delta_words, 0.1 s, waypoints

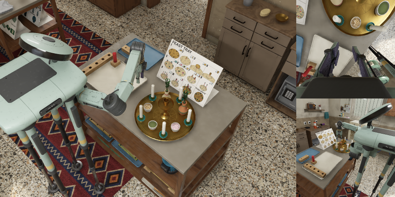R -49 1344 1256, 0 100 0, -24 0 -97, 39. Base. Camera 2377, 0 78 63, 100 -1 0

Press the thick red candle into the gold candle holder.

R left 26 down 1 away 48 tipaway 0 B500500500
